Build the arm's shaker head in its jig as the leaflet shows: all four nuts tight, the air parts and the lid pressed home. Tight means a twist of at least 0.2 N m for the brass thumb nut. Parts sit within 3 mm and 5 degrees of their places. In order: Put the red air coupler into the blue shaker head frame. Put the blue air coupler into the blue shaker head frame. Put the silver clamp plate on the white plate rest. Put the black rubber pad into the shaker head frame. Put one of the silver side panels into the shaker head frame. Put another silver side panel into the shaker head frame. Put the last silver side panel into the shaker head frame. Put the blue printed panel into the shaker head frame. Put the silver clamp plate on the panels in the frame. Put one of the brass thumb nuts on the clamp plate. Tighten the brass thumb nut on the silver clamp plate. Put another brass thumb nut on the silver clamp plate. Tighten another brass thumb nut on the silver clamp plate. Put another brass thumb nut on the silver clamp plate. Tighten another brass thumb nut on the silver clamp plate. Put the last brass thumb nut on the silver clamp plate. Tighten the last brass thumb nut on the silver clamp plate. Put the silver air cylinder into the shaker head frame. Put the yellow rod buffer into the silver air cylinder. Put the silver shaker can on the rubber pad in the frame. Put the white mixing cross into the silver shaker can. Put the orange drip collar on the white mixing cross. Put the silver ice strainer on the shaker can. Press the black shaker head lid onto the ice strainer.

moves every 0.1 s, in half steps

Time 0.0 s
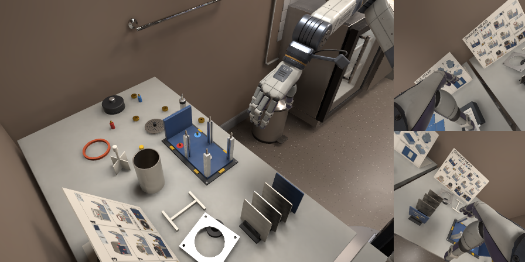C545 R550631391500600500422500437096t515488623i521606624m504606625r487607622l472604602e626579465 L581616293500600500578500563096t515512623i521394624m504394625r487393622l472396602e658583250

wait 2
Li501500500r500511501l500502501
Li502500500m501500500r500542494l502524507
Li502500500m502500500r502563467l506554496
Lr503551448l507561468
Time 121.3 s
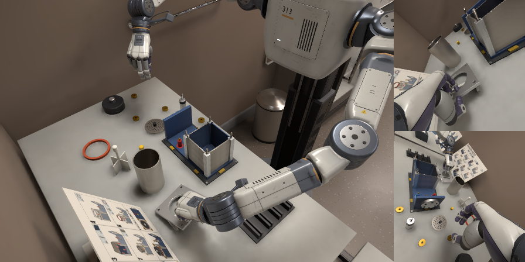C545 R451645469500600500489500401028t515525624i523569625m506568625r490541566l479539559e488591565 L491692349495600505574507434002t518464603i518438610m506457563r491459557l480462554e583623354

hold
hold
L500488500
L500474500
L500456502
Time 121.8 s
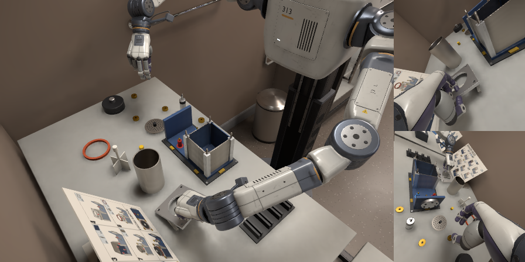C545 R451645469500600500489500401028t515525624i523569625m506568625r490541566l479539559e488591565 L491691349495600505575507434002t518464603i517438610m506457563r491459557l480462554e583622353

L503442504500500502500
L503424508
L506410511502500502500e525456471
L510408523505502503500e532456472
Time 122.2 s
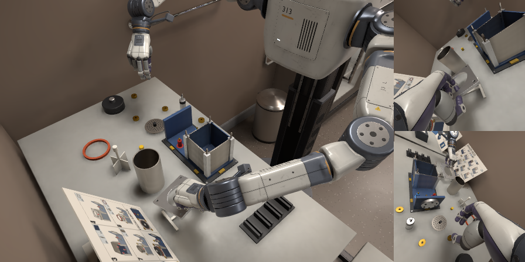C545 R451645468500600500489500401028t515525624i523569625m506568625r490541566l479539559e488592565 L492676350494600505574507434002t518464602i517438611m506457563r491459557l480462554e588616348

L516414534505504505500e536464474
L522424547507506507500e543474476
L528436558508508509500e543482478
L535454571510510508500e544492482
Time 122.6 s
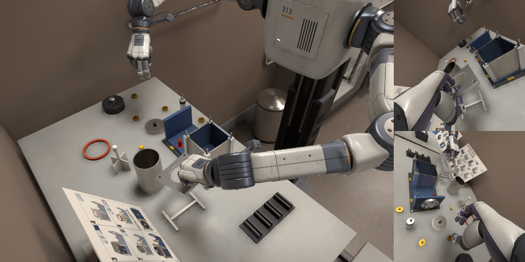C545 R451645469500600500489500401028t515525624i523569625m506568625r490541566l479539559e488591565 L496660359490599508571513431002t518464602i517438611m506457563r491459557l480462554e596610343

L536468581512510510500
L539482587512510510500
L542494588512510510500
L541500586514512510500e536518496
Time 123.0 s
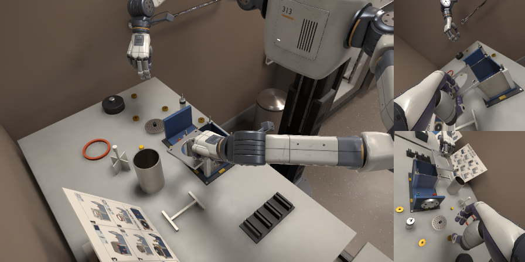C545 R451645469500600500489500401028t515525624i523569625m506568625r490541566l479539559e488592565 L502656374485598515566521428002t518464602i517438611m506457563r491459557l480462554e605611341

L539506583514512510500
L533510572512510508500
L526512558509506507500
L520512543507504505500
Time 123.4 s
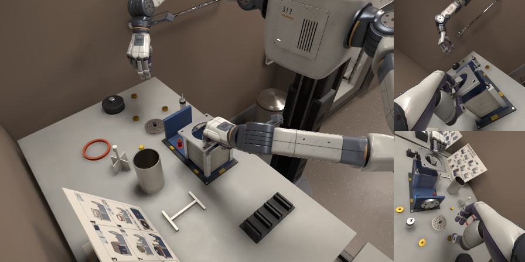C545 R451645469500600500489500401028t515525624i523569625m506568625r490541566l479539559e488591565 L510657390481595524559530426002t518464602i517438611m506457563r491459557l480462554e610615341

L513514530505504503500
L507512515
L503510506
L500506500
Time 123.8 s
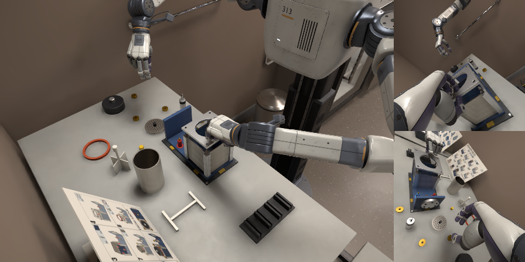C545 R451645469500600500489500401028t515525624i523569625m506568625r490541566l479539559e488591565 L512660396480594526557533425002t518464602i517438611m506457563r491459557l480462554e611618342

hold
hold
hold
L500500500
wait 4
L502502500505500505500
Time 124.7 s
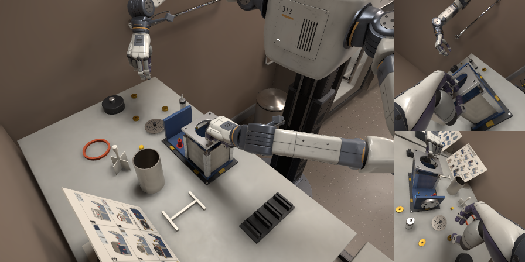C545 R451645469500600500489500401028t515525624i523569625m506568625r490541566l479539559e488591565 L512661396480594526557533425002t518464602i517438611m506457563r491459557l480462554e611618342

L502504500508500509500
L502506498508500509500
L500504498506500509500
L500504500
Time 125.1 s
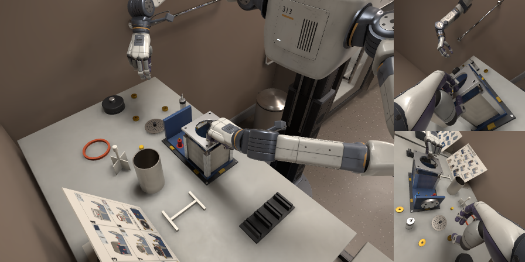C545 R451645469500600500489500401028t515525624i523569625m506568625r490541566l479539559e488591565 L512662396475592530556539426002t518464602i517438611m506457563r491459557l480462554e614622343

hold
hold
hold
hold
L502504500502502502500
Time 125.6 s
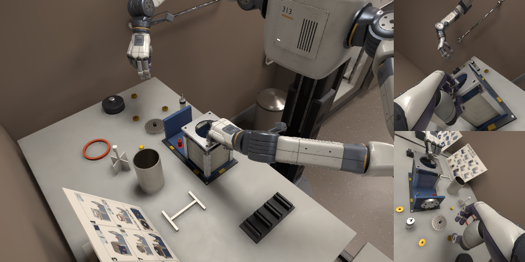C545 R451645469500600500489500401028t515525624i523569625m506568625r490541566l479539559e488591565 L512662396474591531555540427002t518464602i517438611m506457563r491459557l480462554e614623343

L502508500
L500512500502502500500
L500510502
L500510502
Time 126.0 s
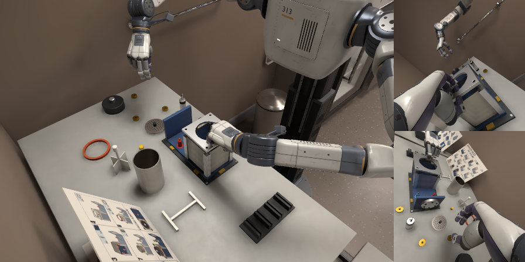C545 R451645469500600500489500401028t515525624i523569625m506568625r490541566l479539559e488591565 L512664396474591532554541426002t518464602i517438611m506457563r491459557l480462554e614624343

L500508500
L500506500
hold
hold
hold
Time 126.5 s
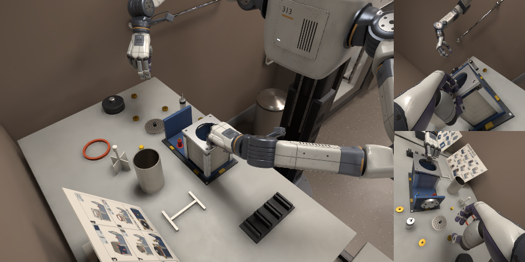C545 R451645469500600500489500401028t515525624i523569625m506568625r490541566l479539559e488591565 L512666396474591532554541427002t518464602i517438611m506457563r491459557l480462554e614625344

L500504500e500496498
L500510500
L502514500
L502514500
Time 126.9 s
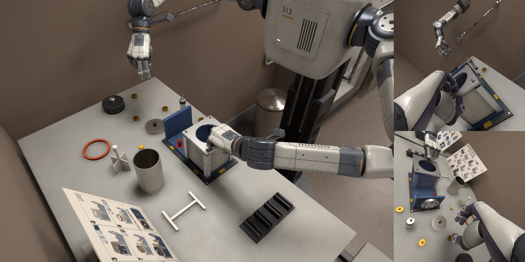C545 R451645469500600500489500401028t515525624i523569625m506568625r490541566l479539559e488592565 L512668396474591532554541426002t518464602i517438611m506457563r491459557l480462554e614625344

L500512500
L500508500
hold
L500500500
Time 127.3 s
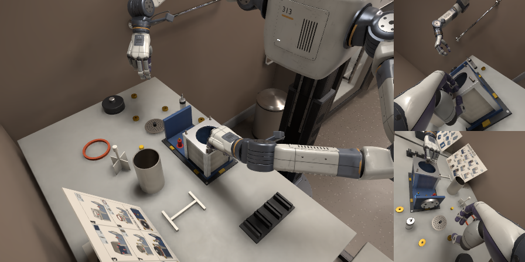C545 R451645469500600500489500401028t515525624i523569625m506568625r490541566l479539559e488592565 L512670396474591532554541427002t518464602i517438611m506457563r491459557l480462554e614626344

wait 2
L500500500t501490496i503514493l499500500
Lt500500501i500501500l500500501
Lt500502501i500498500l501500500
Lt500505501i499497499l501500500
Lt499511502i499490497m500500503r500500502l500500501
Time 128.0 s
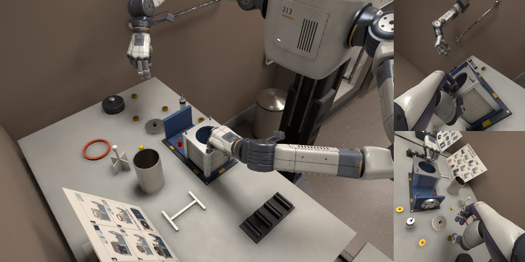C545 R451645469500600500489500401028t515525624i523569625m506568625r490541566l479539559e488592565 L512670396474591532554541427007t518467603i517434611m506457563r491459557l479462554e614626344

Lt499513502i499490496m500500506r500501504l500499503
Lt499509502i499494497m500500506l500500503
Lt500503502i500500499m500500506r500500506
Lt500500501m500500505r499499504l500500501
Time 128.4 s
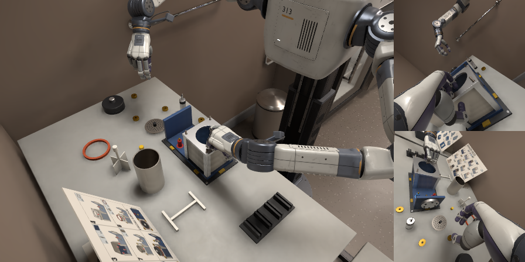C545 R451645469500600500489500401028t515525624i523569625m506568625r490541566l479539559e488592565 L512670396474591532554541427021t517478606i516427608m506457571r491460563l479462557e614626344

Li500502500r499499503l500499501
Lm500499502r500500502
Ll500499501
L500494500r500500501l500499501
L500486500
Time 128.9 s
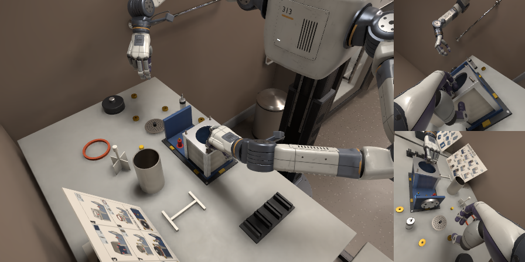C545 R451645469500600500489500401028t515525624i523569625m506568625r490541566l479539559e488592565 L512670396474591532554541427020t517477606i517428608m506456574r490460566l478461559e614626344

L500480500
L500478500
L500482500
hold
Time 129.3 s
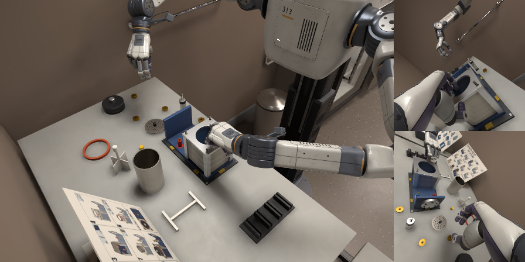C545 R451645469500600500489500401028t515525624i523569625m506568625r490541566l479539559e488592565 L512666396474591532554541427020t517477606i517428608m506456574r490460566l478461559e614624344

hold
hold
R502506502500490500500t500496500i500503500m500504500 L509494492498496498500
R505516505500480500500 L521488482495490497500
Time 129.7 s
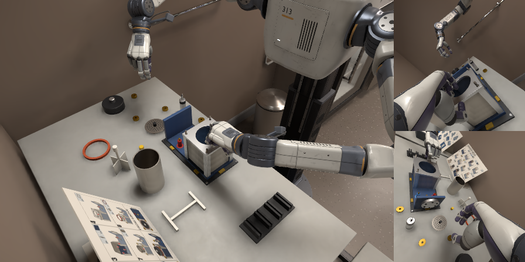C545 R451645469500600500490500401028t515525624i523569625m506568625r490541566l479539559e488592565 L512665396474591532554541427020t517477606i517428608m506456574r490460566l478461559e615624343

R510530508500466500500 L537480467495480495500
R514546510500454500500e494572489 L553476456495474493500e574452481
R517564513500438500500 L571470441492464491500e597436483
R519580517500426500500 L585466429490458490500e614426491
